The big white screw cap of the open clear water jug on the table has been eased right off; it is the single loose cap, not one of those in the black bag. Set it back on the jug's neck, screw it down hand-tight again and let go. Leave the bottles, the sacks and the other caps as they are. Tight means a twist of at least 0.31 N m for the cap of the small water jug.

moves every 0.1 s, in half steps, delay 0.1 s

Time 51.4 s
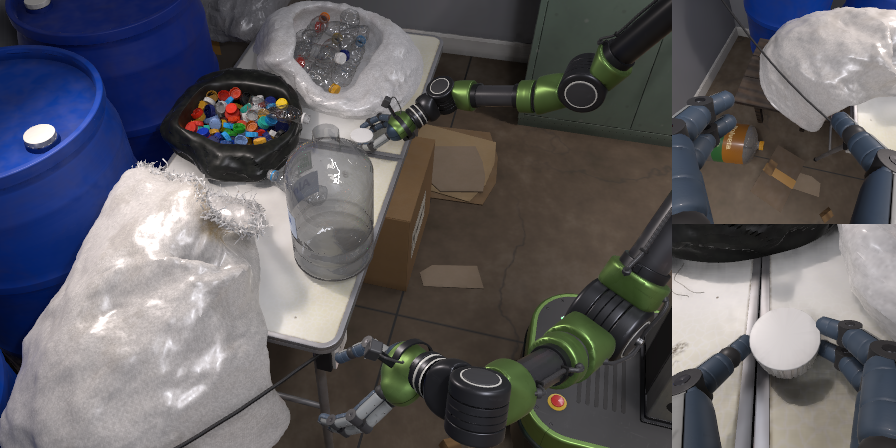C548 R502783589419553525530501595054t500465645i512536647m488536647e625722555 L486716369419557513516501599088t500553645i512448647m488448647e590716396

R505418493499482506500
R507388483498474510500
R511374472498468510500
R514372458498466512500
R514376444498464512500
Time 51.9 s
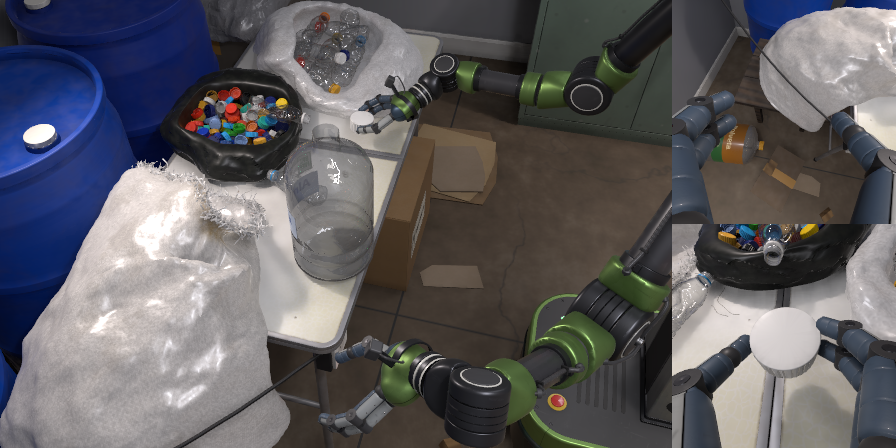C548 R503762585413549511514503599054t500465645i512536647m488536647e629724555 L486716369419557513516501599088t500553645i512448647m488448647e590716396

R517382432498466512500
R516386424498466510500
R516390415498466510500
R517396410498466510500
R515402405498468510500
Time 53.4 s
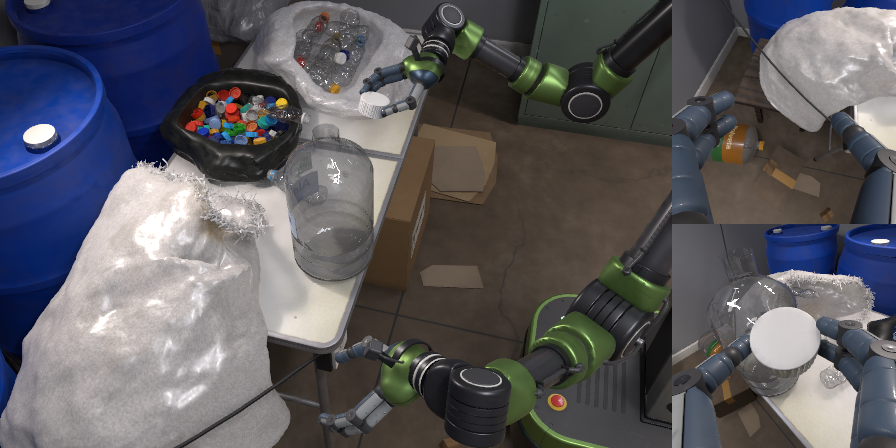C548 R507706523420529448445501584054t500465645i512536647m488536647e620722547 L486716369419557513516501599088t500553645i512448647m488448647e590716396

R491464439499478508500
hold
hold
hold
hold
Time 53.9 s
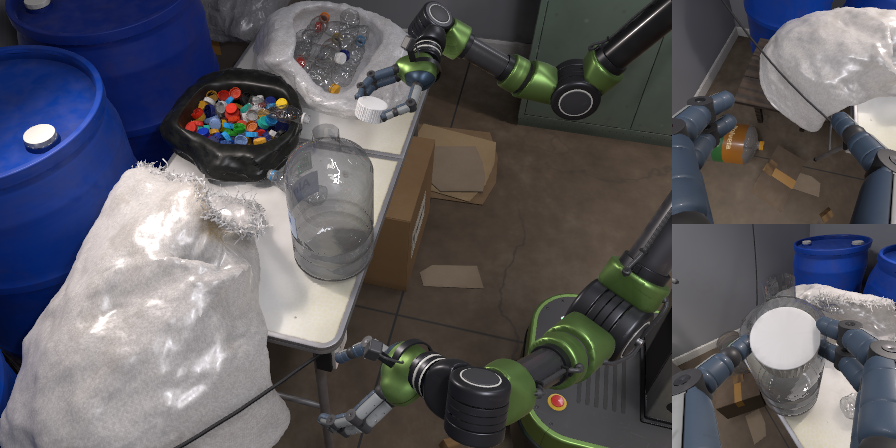C548 R506701515424526440438500578054t500465645i512536647m488536647e616719546 L486716369419557513516501599088t500553645i512448647m488448647e590716396

R490480488
R478462476498500500500
R468452466498498502500
R463454461
R457460456498500502500
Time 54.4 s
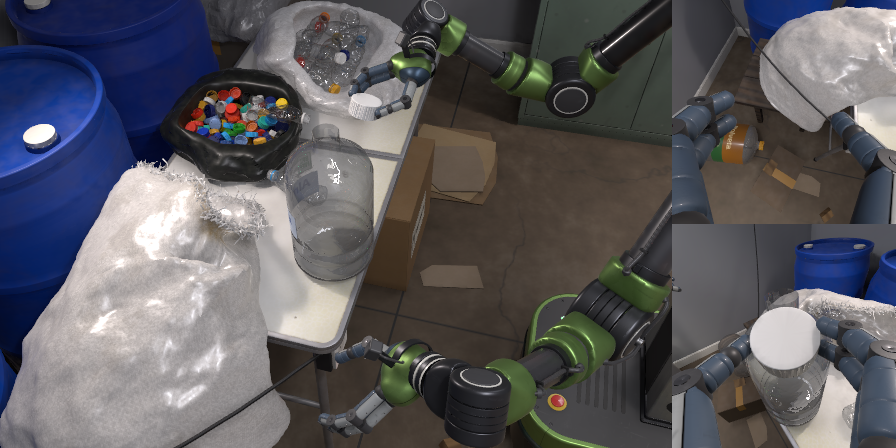C548 R501695510425525439437500578054t500465645i512536647m488536647e610716545 L486716369419557513516501599088t500553645i512448647m488448647e590716396

R452470452498500502500
R446486449
R444500449
R449506454
R456508463
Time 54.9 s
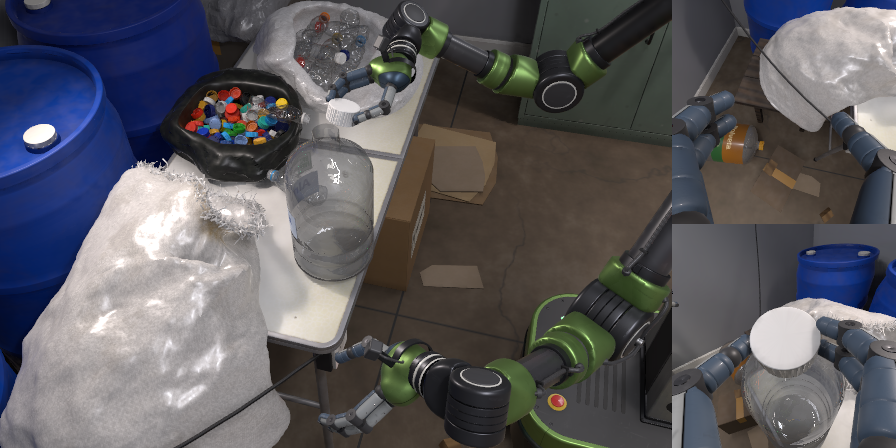C548 R490693499425524439437501578054t500465645i512536647m488536647e602709541 L486716369419557513516501599088t500553645i512448647m488448647e590716396

R467504471
R474500477
R481500482503500496500
R486498487508500491500
R491500492515500483500
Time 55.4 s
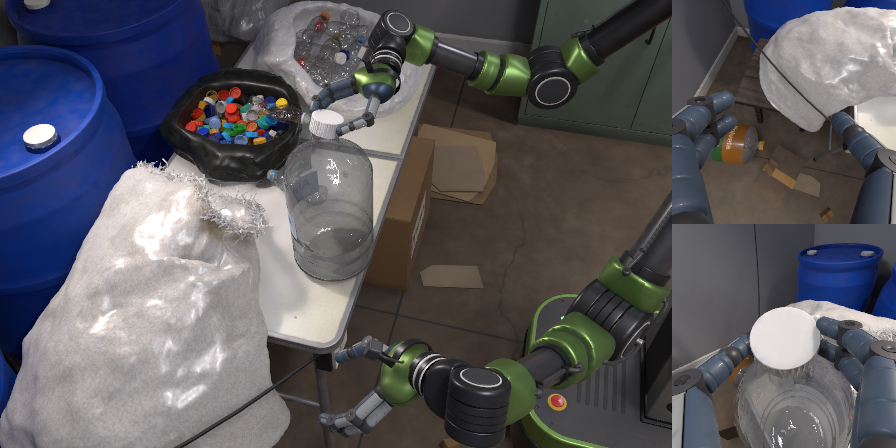C548 R484694495425525439437501578054t500465645i512536647m488536647e598706539 L486716369419557513516501599088t500553645i512448647m488448647e590717396

R495500495521502475500
R496500497524502472500
R500504498524502470500
R502506498521500473500
R504506501518500477500
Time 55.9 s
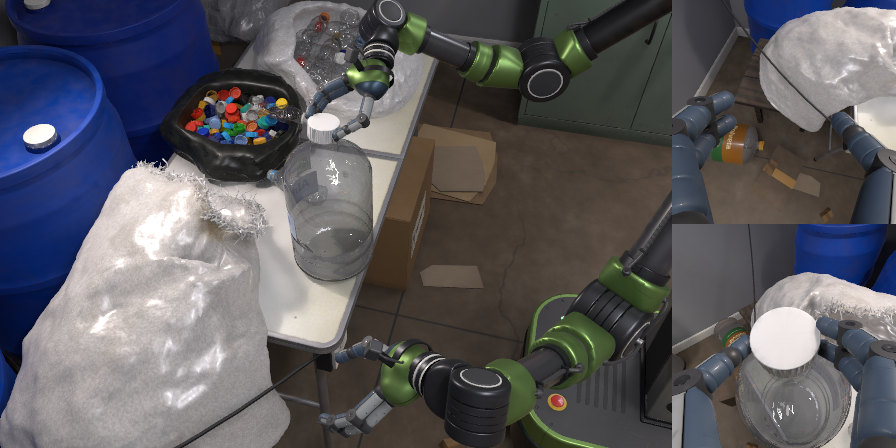C548 R483695494432548445437501578054t500465645i512536647m488536647e591698537 L486716369419557513516501599088t500553645i512448647m488448647e590717396

hold
hold
R504500503
hold
hold
hold
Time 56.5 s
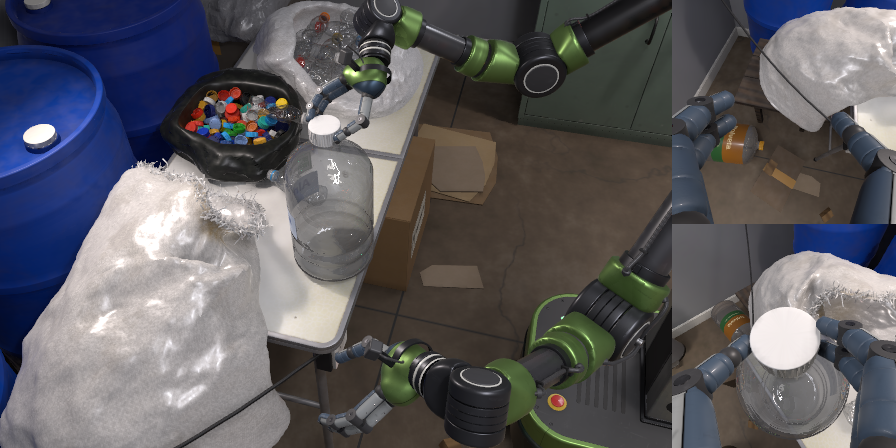C548 R483696494435555448438501578054t500465645i512536647m488536647e589696536 L486716369419557513516501599088t500553645i512448647m488448647e590717396

hold
R504496501
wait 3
R504506503t500511498i500490498m500490498
R506514503t500519496i500484497m500484497
R506518503t500524494i500480496m500480496
R506518503
R502522502t500524494i500480496
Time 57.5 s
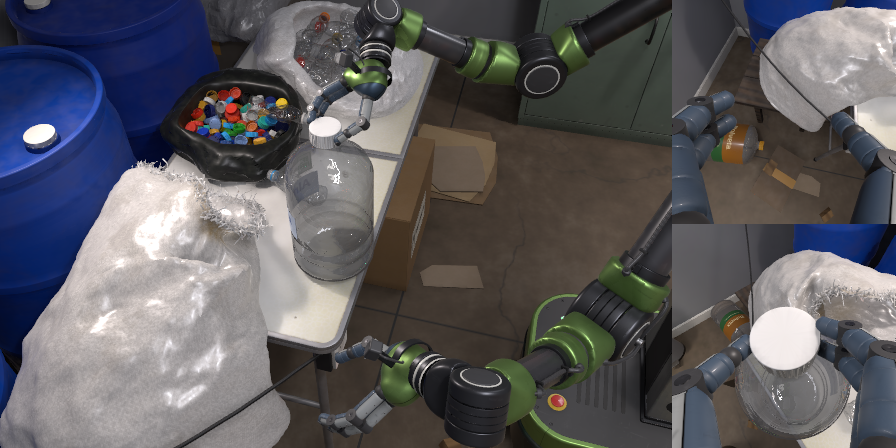C548 R483698494435555448437501578052t500466645i512536646m488535646e590697536 L486716369419557513516501599088t500553645i512448647m488448647e590717396

R500524502500502500500
R500522500500516500500
R502522498500530498500
R503522496500542498500
R501522494501546496500
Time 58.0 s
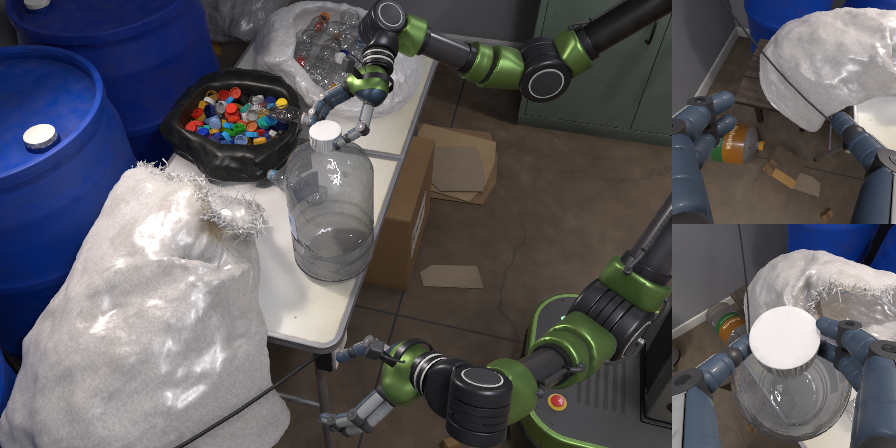C548 R483700494430555454445500584052t500466645i512536646m488535646e594701535 L486716369419557513516501599088t500553645i512448647m488448647e590716396

R501522494501550496500t500525493
R501520494501550496500
R501520494500550498500
R501520494498550498500
R501520494498550498500
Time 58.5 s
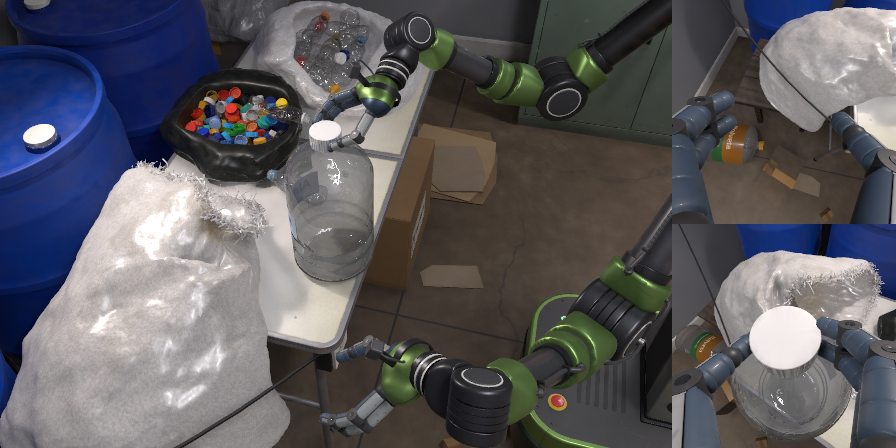C548 R483700493419555480476500597052t500466645i512536646m488535646e602709529 L486716369419557513516501599088t500553645i512448647m488448647e590716396

R499520494500550498500
R499520496500550498500
R499520496500550498500
R499520496498550498500
R499520496498550498500
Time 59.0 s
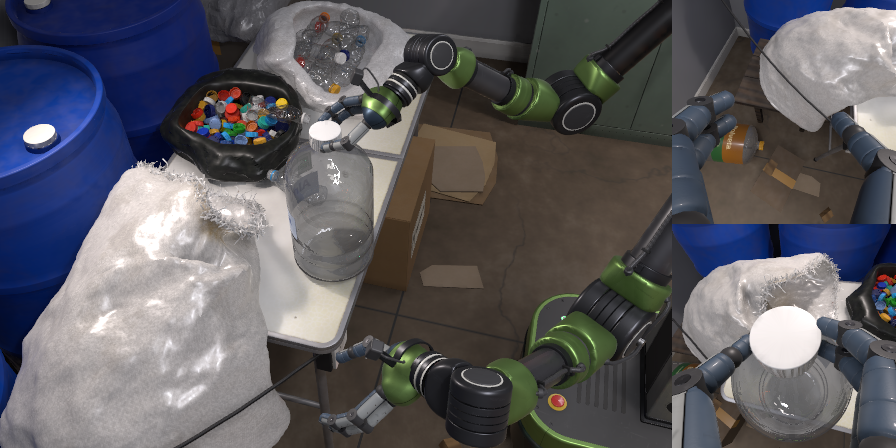C548 R483700493417555508510501599052t500466645i512536646m488535646e605711522 L486716369419557513516501599088t500553645i512448647m488448647e590716396

R499520496498550498500
R499520496500550498500
R499520496500550498500
R497520495500550498500
R497520495498550498500
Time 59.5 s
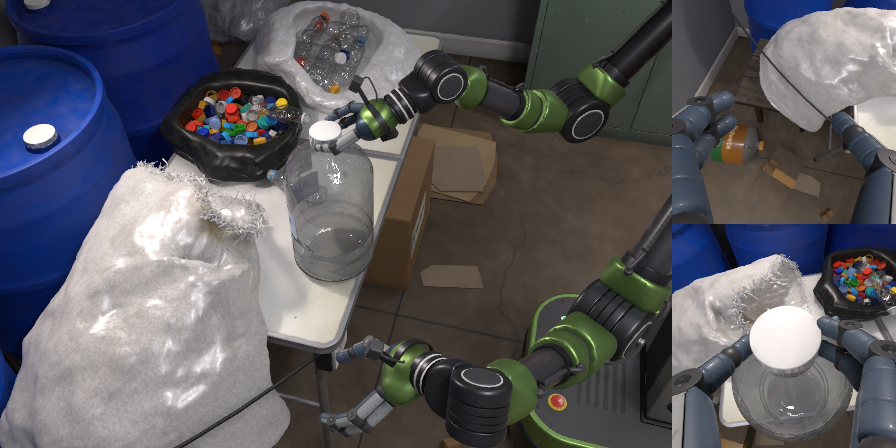C548 R483700492424555536543501590052t500466645i512536646m488536646e605709513 L486716369419557513516501599088t500553645i512448647m488448647e590716396

R497520495498550498500
R496520497498550498500
R496518497500550498500
R496518497500550498500
R496518497498550498500
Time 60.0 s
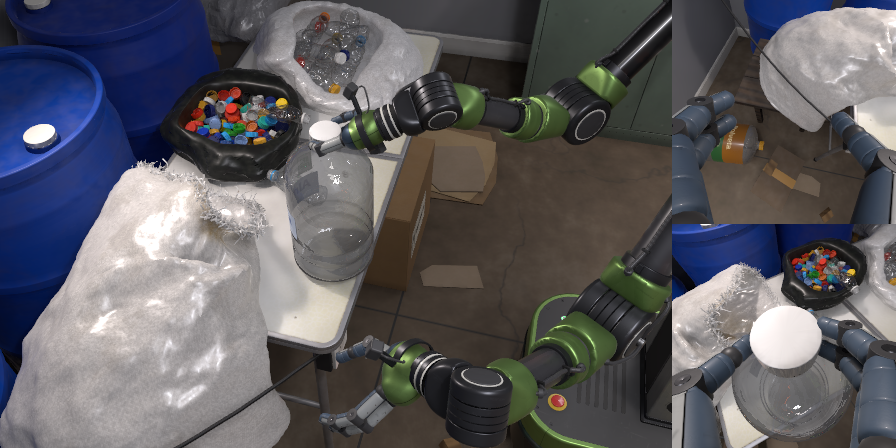C548 R483700492441555559571501570052t500467645i512536646m488536646e600700505 L486716369419557513516501599088t500553645i512448647m488448647e590716396

R496518499498550500500
R496518499498548500500
R498518502500534500500
hold
hold
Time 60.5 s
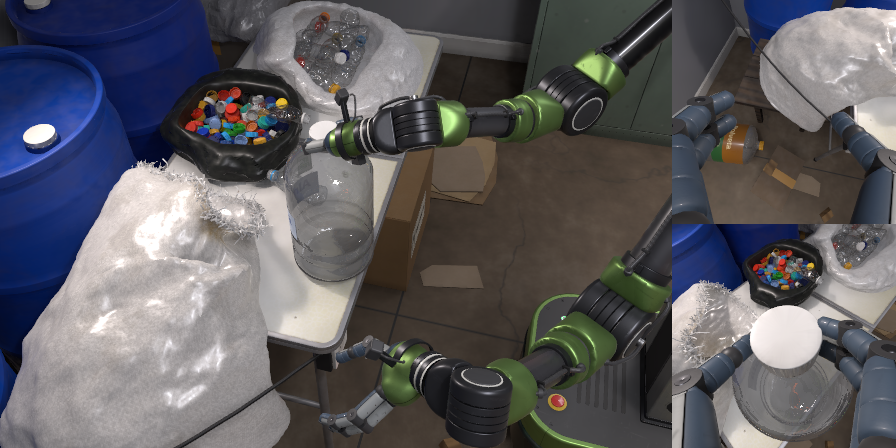C548 R482701491461555574589501545052t500467644i512536647m488536646e594688498 L486716369419557513516501599088t500553645i512448647m488448647e590716396

R504516503498504498500
hold
hold
hold
R504506503498500500500t500512498i500490499m500490499
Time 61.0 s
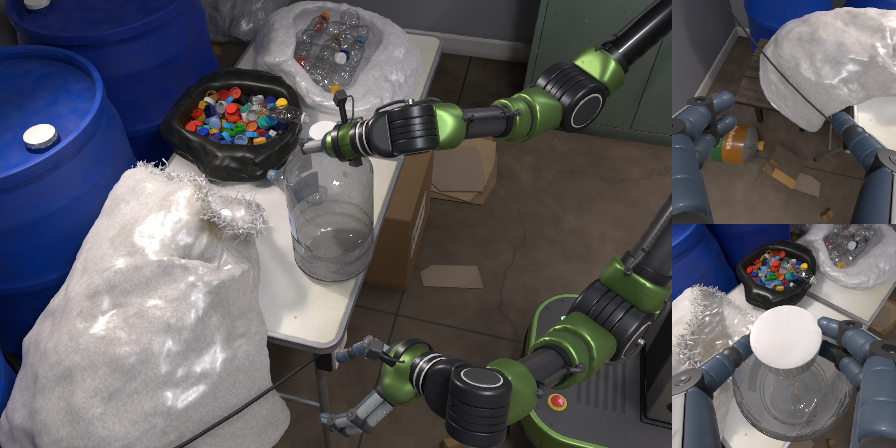C548 R482701491463555575590501544052t500467644i512536647m488536646e593687497 L486716369419557513516501599088t500553645i512448647m488448647e590716396

R504496501t500499500i500499500m500499500
R504494501t500499500i500501500m500501500
R504496501500498502500t500498500i500502500m500503500
R504496501502494502500t500497500i500503500m500504500
R506496501502488502500t500491500i500508500m500508500
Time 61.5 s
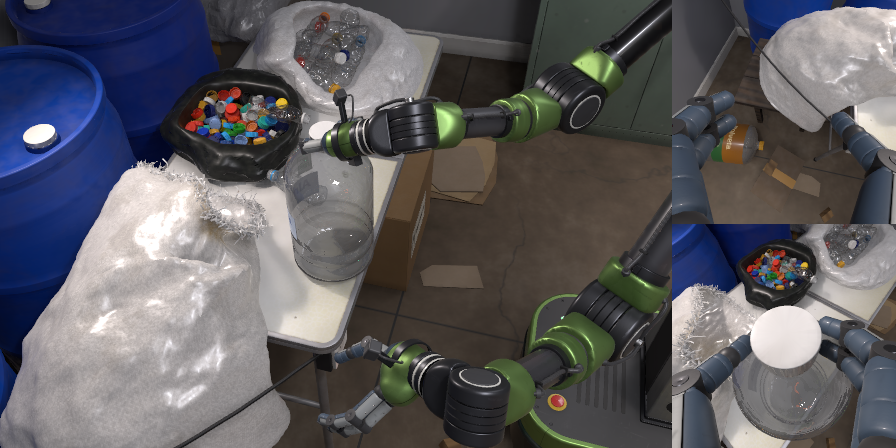C548 R482700491462555574589501545058t500464645i512539647m488539646e594688497 L486716369419557513516501599088t500553645i512448647m488448647e590717396

R508496503504478503500t500488500i500510499m500509500
R509500506506464503500t500490501i500507500m500506500
R509502508509444506500i500503500
R511502508510428510500
R512500510512416514500
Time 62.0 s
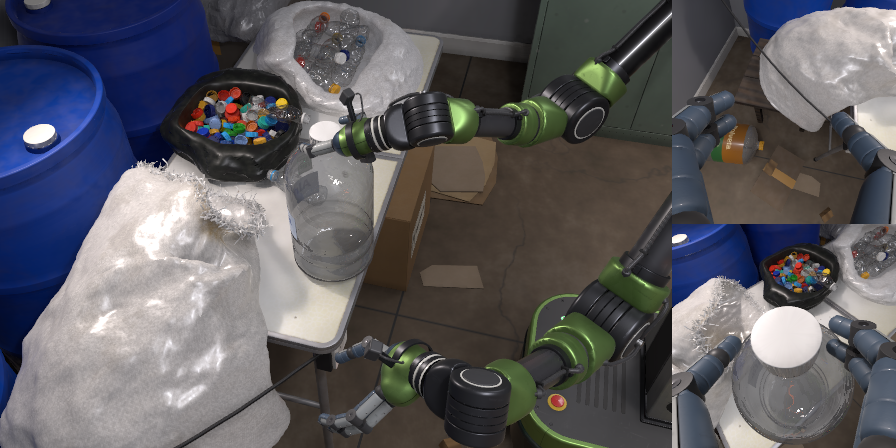C548 R483701491441551563573500568079t500451646i512548647m488547646e602702504 L486716369419557513516501599088t500553645i512448647m488448647e590717396

R514498513511410516500
R512498512509408518500
R510498514507408520500
R508498514503406519500
R506496513501406518500
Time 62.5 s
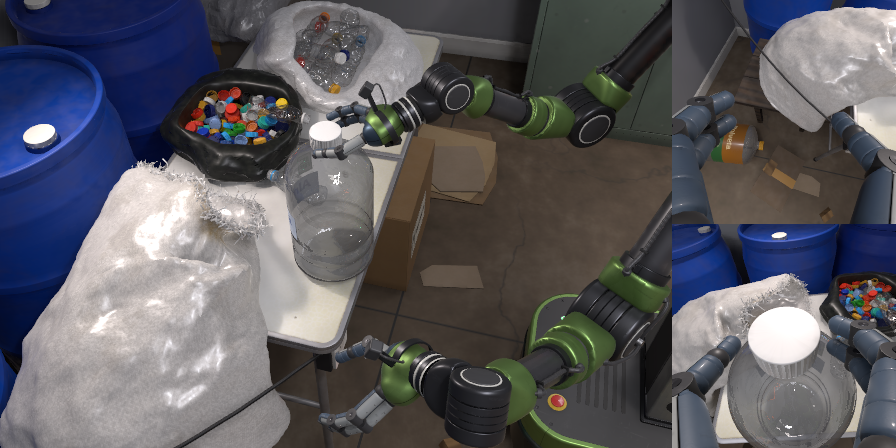C548 R484701493412541522524500597079t500451646i512548647m488547646e611715518 L486716369419557513516501599088t500553645i512448647m488448647e590717396

R504496513498406520500
R502496513494406519500
R499496514492404519500
R499494514491410517500
R500494512492434513500
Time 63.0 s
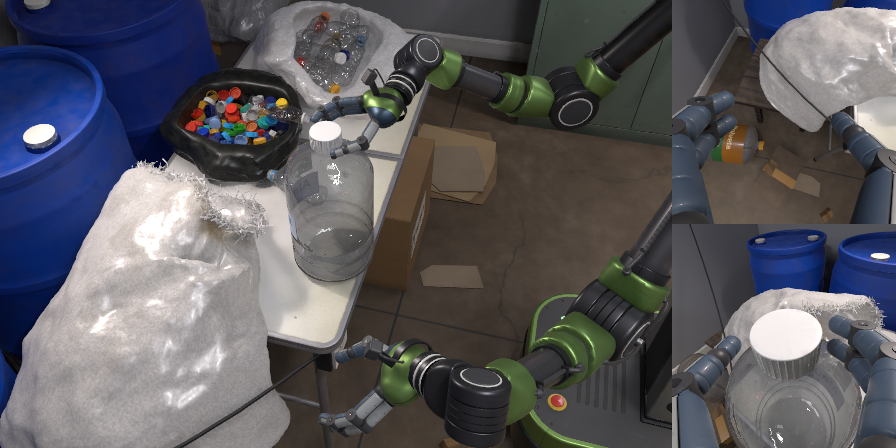C548 R483701493415529457455500589079t500451646i512548647m488547646e605712535 L486716369419557513516501599088t500553645i512448647m488448647e590716396

R502494509
hold
hold
hold
hold
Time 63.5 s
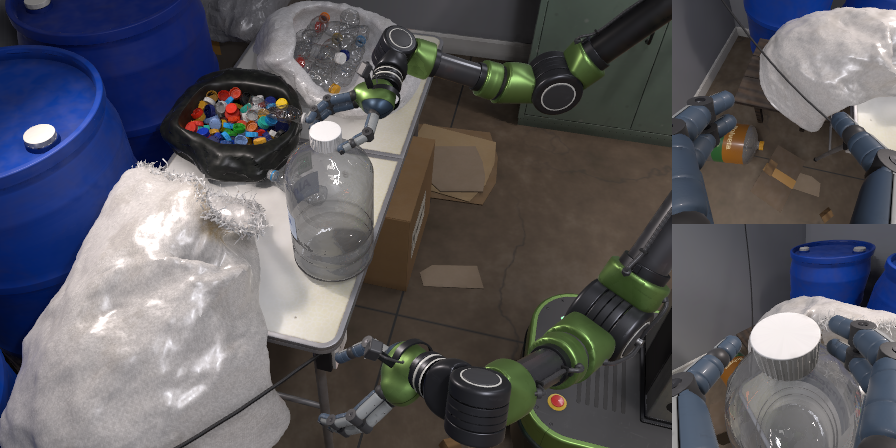C548 R483700494422525443441500581079t500451646i512548647m488547646e601708538 L486716369419557513516501599088t500553645i512448647m488448647e590717396

Rt500505500i500495500m500495500
hold
Ri500495500m500495500
Rt500505500i500495500m500495500
Rt500505500i500495500m500495500
Rt500505500i500495500m500495500
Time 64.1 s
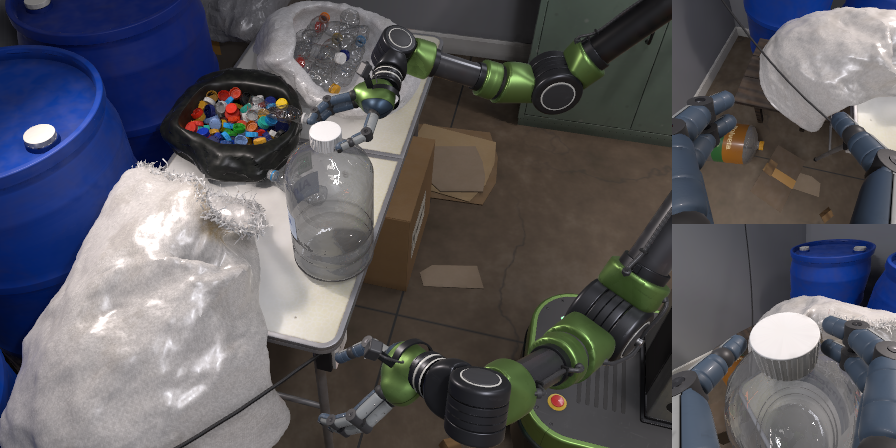C548 R483701494422525443441500581064t500458646i512541647m488540646e600708538 L486716369419557513516501599088t500553645i512448647m488448647e590717396

Rt500505500i500495500m500495500
Rt500505500i500495500m500495500
Rt500505500i500495500m500495500
Rt500501500i500499500m500499500
Rt500510498i500493499m500493499
Rt500519495i500486497m500486497
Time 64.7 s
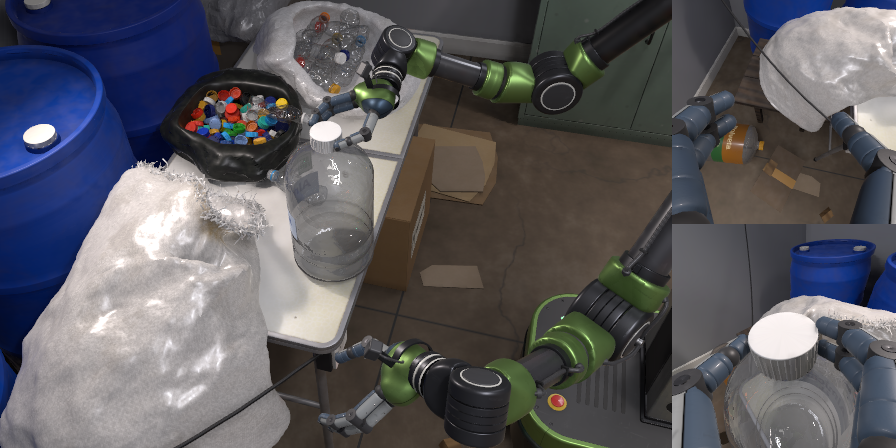C548 R483701494422525443441500581056t500463646i512536647m488536647e600708538 L486716369419557513516501599088t500553645i512448647m488448647e590717396

Rt500525493i500481496m500481496
Ri500481496m500481496
Rt500523494i500479496m500479496
hold
R502504502
R500516502
R498524500500508500500
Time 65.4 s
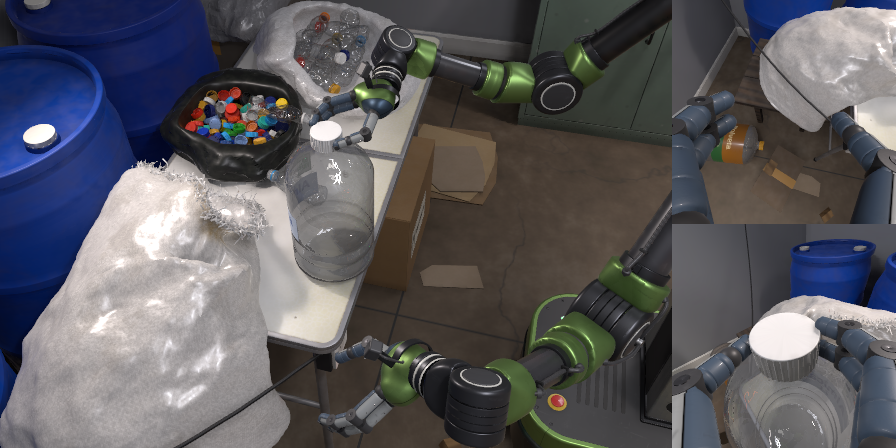C548 R483701494422525443441500581053t500465645i512536647m488535646e600708538 L486716369419557513516501599088t500553645i512448647m488448647e590716396

R498528498500522500500
R501530496500536498500
R501528496501544496500
R501528496501548496500
R499528494501548496500
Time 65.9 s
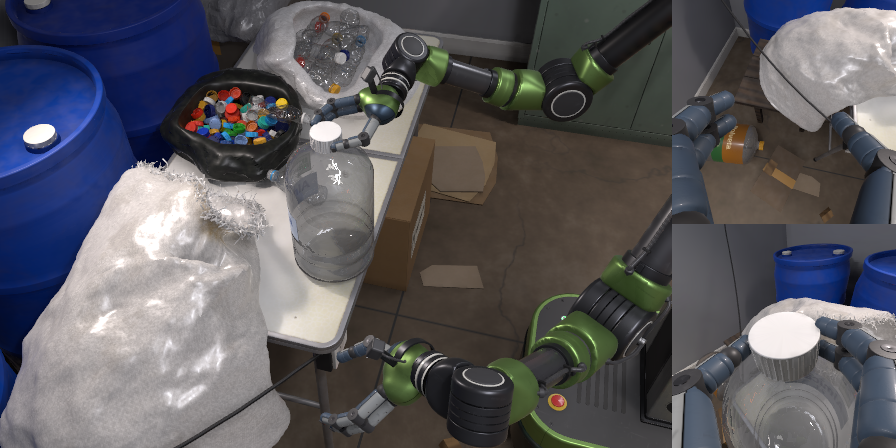C548 R483701493412523458457500590053t500465645i512536647m488535646e608714534 L486716369419557513516501599088t500553645i512448647m488448647e590716396

R499528496501550496500
R499528496499550496500
R501528496499550496500
R501528496499548496500
R499528496501548496500
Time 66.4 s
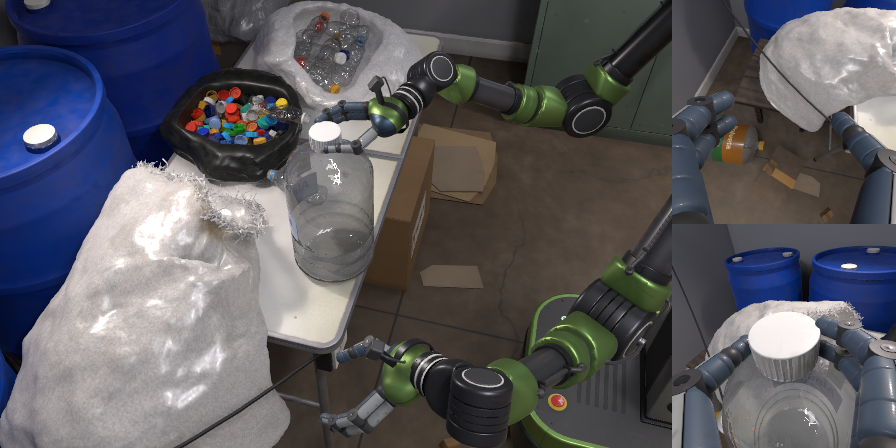C548 R483701493403523490490500599053t500465645i512536647m488535646e615719527 L486716369419557513516501599088t500553645i512448647m488448647e590716396

R499528496501550496500
R497528493499550496500
R497528493498550498500
R497526493498542498500
R497526495499534496500
